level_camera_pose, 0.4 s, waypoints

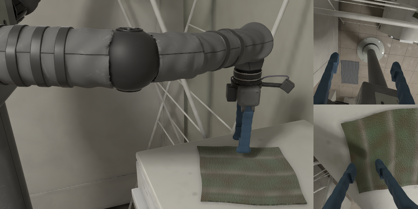R 200 429 704, 0 100 0, -8 0 -100, 47. L -172 74 982, 0 100 0, 26 0 -97, 124. Camera 1328, -2 41 91, 100 4 0
R550607426500600500492500400047 L457519496500600500526500403124

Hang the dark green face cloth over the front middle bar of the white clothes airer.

R551611426500600500491500400047 L457517495
